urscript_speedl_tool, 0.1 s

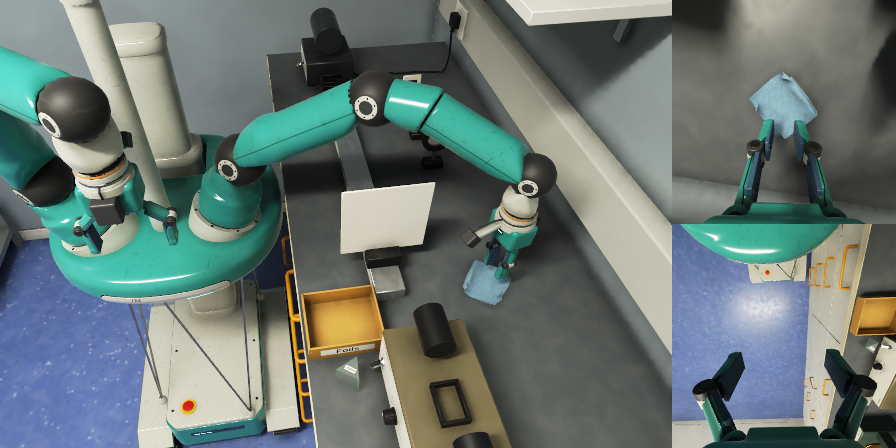R -289 554 465, 0 100 0, 99 0 16, 96. L 320 764 591, 0 100 0, -36 0 93, 26. Camera 823, 0 74 67, 100 -1 0

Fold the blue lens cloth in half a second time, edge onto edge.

speedl(in_tool([0.000, 0.000, 0.000, 0.00, 0.00, 0.00]), a=5) # right
rq_move(0) # right
speedl(in_tool([-0.026, 0.040, 0.022, 0.00, 0.01, 1.28]), a=5) # left
rq_move(179) # left
